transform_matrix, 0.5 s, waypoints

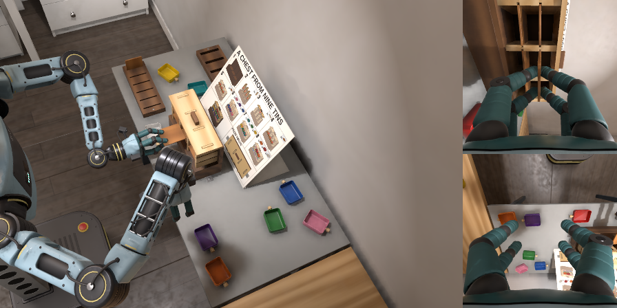R 474 -278 290, 0 0 -100, 0 100 0, 60, tips 19 -38 131, 19 38 131, -19 38 131, -19 -38 131. L 533 30 143, 100 1 -2, 2 0 100, 0, tips 19 6 130, 19 -8 130, -19 -8 130, -19 6 131. Base. Camera 341 -724 1352, 27 43 -86, 91 -41 8
right matrix: -1.000 -0.001 -0.002 0.474 -0.001 1.000 0.002 -0.278 0.002 0.002 -1.000 0.290; gripper: 0.060; thumb: 0.019 -0.038 0.131; index: 0.019 0.038 0.131; middle: -0.019 0.038 0.131; ring: -0.019 -0.038 0.131
left matrix: -0.009 0.016 1.000 0.533 1.000 -0.001 0.009 0.030 0.001 1.000 -0.016 0.143; gripper: 0.000; thumb: 0.019 0.006 0.130; index: 0.019 -0.008 0.130; middle: -0.019 -0.008 0.130; ring: -0.019 0.006 0.131
base: 0.000 0.000 0.000

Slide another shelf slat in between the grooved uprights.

left matrix: 0.000 0.017 1.000 0.547 1.000 -0.002 0.000 0.030 0.002 1.000 -0.017 0.142; thumb: 0.019 -0.014 0.119; index: 0.019 0.026 0.105; middle: -0.019 0.026 0.104; ring: -0.019 -0.027 0.106
